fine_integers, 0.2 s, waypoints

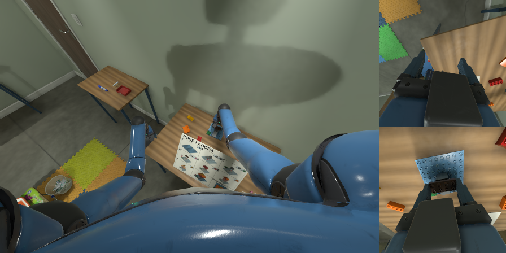R 599 -309 827, 0 0 -100, -58 -81 0, 63. L 538 219 877, -1 0 -100, 41 -91 0, 84. Base. Camera 100 -10 1703, 52 -7 -85, -14 -99 0
59894,-30857,82710,-29914,9560,1,6282,53829,21938,87674,30735,6503,-93,8433,0,0,0

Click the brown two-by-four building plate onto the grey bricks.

59808,-30851,82719,-29913,9560,-5,4994,53740,21940,87644,30738,6511,-103,8433,-1,4,1
